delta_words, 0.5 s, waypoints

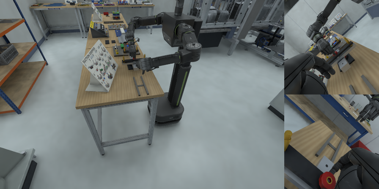R -61 585 1147, 2 100 -1, 24 -2 -97, 17, tips 13 20 104, 12 60 105, 5 37 58, -8 34 53, -18 34 48. L 10 525 848, -8 94 33, 23 34 -91, 52, tips 13 -7 105, 20 -71 106, 6 -72 105, -9 -34 55, -18 -33 50. Base. Camera 1595, 1 67 74, 100 -2 0

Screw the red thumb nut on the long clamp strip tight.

R up 1 tipaway 0 close 2t481503500i518497500m500500499r500500500l500500500 L right 0 open 1t500500500i500500500m500500500r500500500l500500500
